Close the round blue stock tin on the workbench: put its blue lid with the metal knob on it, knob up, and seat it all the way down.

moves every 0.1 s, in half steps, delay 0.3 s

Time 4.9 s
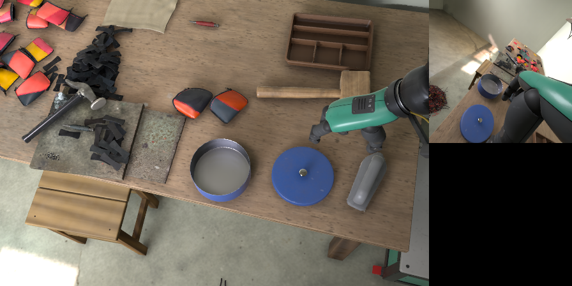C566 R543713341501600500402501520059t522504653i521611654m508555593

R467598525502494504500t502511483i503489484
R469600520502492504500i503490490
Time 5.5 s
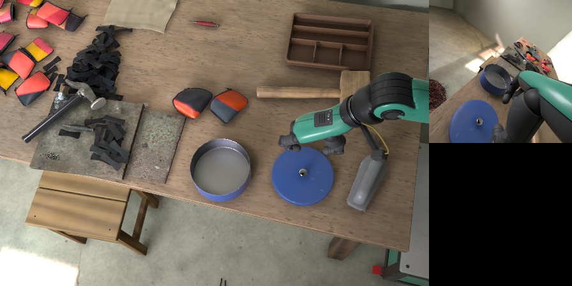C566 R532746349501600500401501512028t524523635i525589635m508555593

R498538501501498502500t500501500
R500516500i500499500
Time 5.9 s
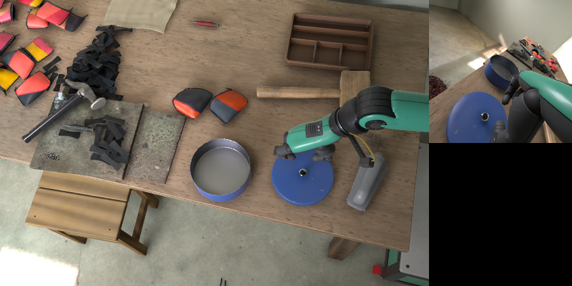C566 R530760350500600500400500509023t524527633i525587635m508555593

Rt500501500i500501500
R500508491m500500502
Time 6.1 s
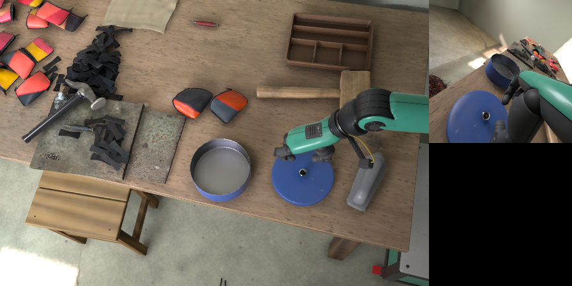C566 R530760350500600500400500509021t524529633i525586635m508555593

R499520478m500500501
R500530474
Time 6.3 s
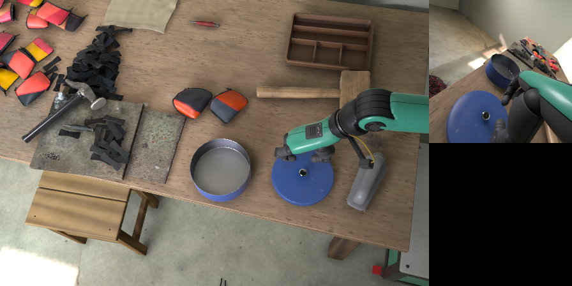C566 R530761350500600500400500509020t524530633i525586635m508555592

R499536478
R501536487
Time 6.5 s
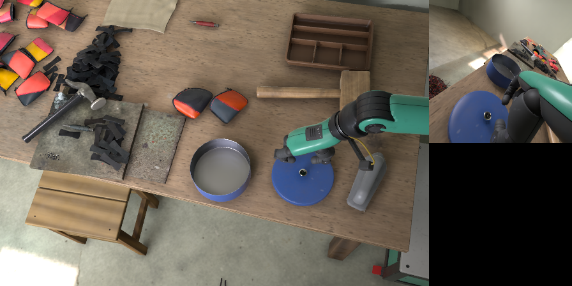C566 R530763348500600500400500509020t524530633i525587635m508555593

R502530495
R502520499
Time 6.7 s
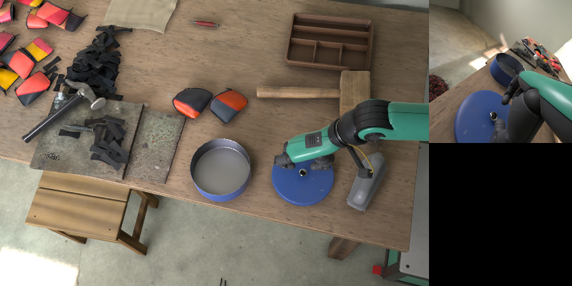C566 R530767346500600500400500509020t524530633i525587635m508555593

hold
hold
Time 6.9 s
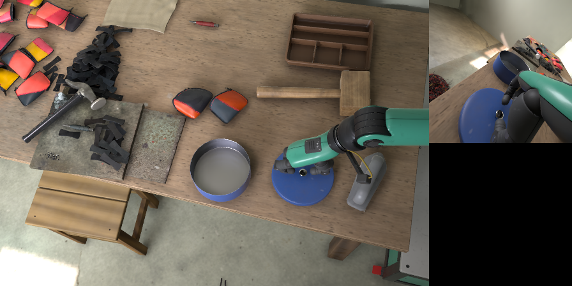C566 R530770345500600500400500509020t524530633i525587635m508555593

R500500500
Ri500499500
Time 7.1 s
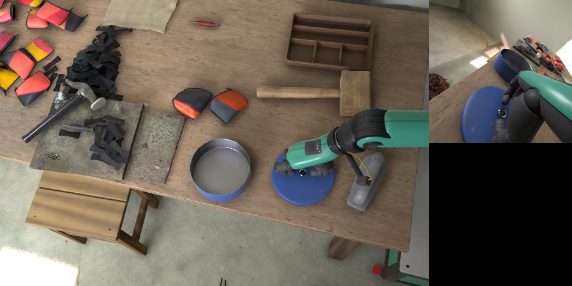C566 R530771345500600500400500509020t524530633i525587635m508555593

Rt500505500i500495500
hold
Ri500495500
Ri500495500
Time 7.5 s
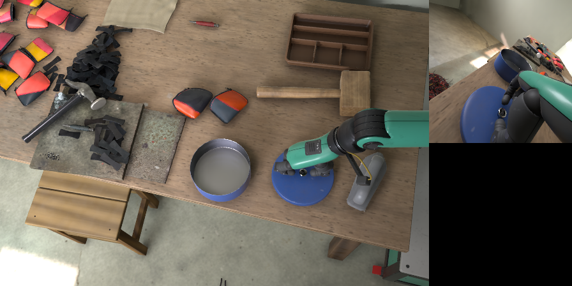C566 R530771345500600500400500509020t524530633i525586635m508555593

Rt500501500i501495500
Rt500501500i501495500
